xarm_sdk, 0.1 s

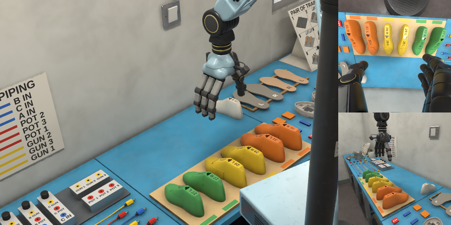R 596 17 269, 0 0 -100, -25 97 0, 142, tips 0 -84 176, 30 82 179, 0 82 179, -30 82 178. Camera -557 700 1067, 78 -33 -53, -44 -89 -9
arm.set_servo_cartesian([596.4, 16.7, 268.8, 179.9, 0.1, -165.7])
arm.set_gripper_position(795)
arm.move_thumb(0.0, -84.2, 176.4)
arm.move_index(30.3, 81.6, 178.5)
arm.move_middle(0.0, 81.6, 178.6)
arm.move_ring(-30.3, 81.5, 178.5)

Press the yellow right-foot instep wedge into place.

arm.set_servo_cartesian([595.3, 9.8, 252.3, 179.4, 0.4, -165.7])
arm.set_gripper_position(706)
arm.move_thumb(0.0, -75.7, 176.4)
arm.move_index(30.3, 71.7, 178.5)
arm.move_middle(0.0, 71.6, 178.6)
arm.move_ring(-30.3, 71.1, 178.5)
